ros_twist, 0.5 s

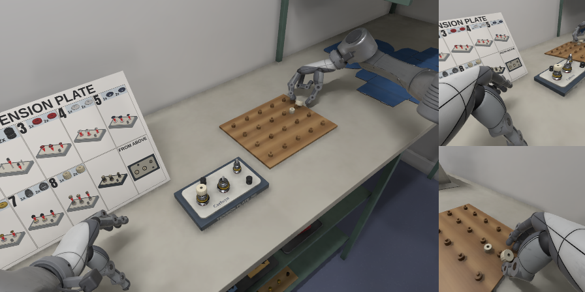R 639 -586 35, -8 46 -89, 97 25 4, 34, tips 15 26 134, 26 76 136, 7 76 135, -11 44 71. L 532 126 78, -6 -45 -89, -91 40 -14, 104, tips 9 10 133, 25 -112 135, 6 -113 135, -11 -113 131. Base. Camera 189 160 601, 56 -47 -68, -67 -74 -4

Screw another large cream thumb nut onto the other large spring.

right_twist: {linear: {x: 0.000, y: 0.003, z: -0.010}, angular: {x: 0.00, y: 0.00, z: 0.00}}
right_gripper: {position: 0.034}
right_thumb: {thumb_x: 0.000, thumb_y: 0.000, thumb_z: 0.000}
right_index: {index_x: 0.000, index_y: 0.000, index_z: 0.000}
right_middle: {middle_x: 0.000, middle_y: 0.000, middle_z: 0.000}
right_ring: {ring_x: 0.000, ring_y: 0.000, ring_z: 0.000}
left_twist: {linear: {x: 0.000, y: 0.000, z: 0.000}, angular: {x: 0.00, y: 0.00, z: 0.00}}
left_gripper: {position: 0.104}
left_thumb: {thumb_x: 0.000, thumb_y: 0.000, thumb_z: 0.000}
left_index: {index_x: 0.000, index_y: 0.000, index_z: 0.000}
left_middle: {middle_x: 0.000, middle_y: 0.000, middle_z: 0.000}
left_ring: {ring_x: 0.000, ring_y: 0.000, ring_z: 0.000}
cmd_vel: {linear: {x: 0.000, y: 0.000}, angular: {z: 0.000}}
